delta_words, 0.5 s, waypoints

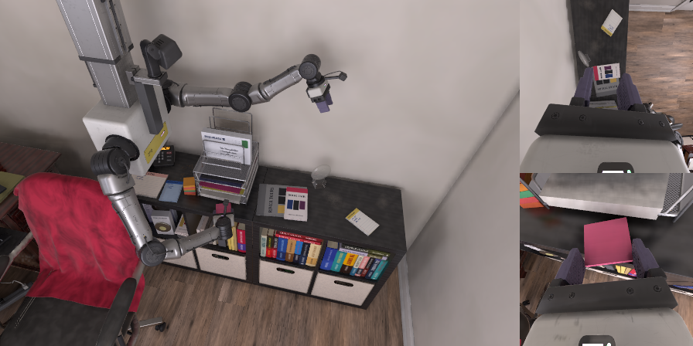R -162 1319 947, -11 49 87, 99 0 13, 75. L 275 752 1071, 46 87 -19, -38 1 -92, 40. Base. Camera 2090, 1 73 68, 100 -1 0

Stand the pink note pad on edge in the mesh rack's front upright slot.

R right 32 up 94 near 47 tipnear 5 ccw 15 tipright 25 close 10 L near 1 tipaway 0 B500500500
